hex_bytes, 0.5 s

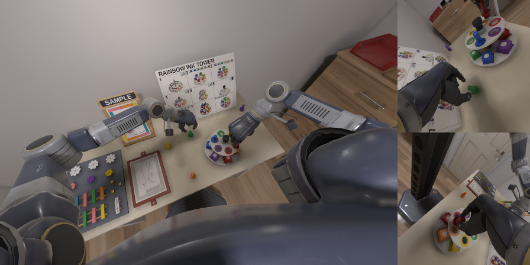R 162 508 241, -4 100 -3, -82 -5 -56, 4, tips 15 32 124, 16 57 126, 7 45 63, -10 41 57, -21 41 52. L -47 580 353, 5 100 2, -94 5 -34, 18, tips 15 -24 125, 15 -71 126, 6 -43 74, -10 -40 66, -21 -39 59. Base. Head -15 60. Camera 656, 0 87 50, 100 0 0

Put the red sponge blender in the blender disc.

7B993688F800800800FFF8008008008008008008008008007F98117EE8008008007FC80280280780B803CEE800800800800800800800800800800800800800800800800800800800800
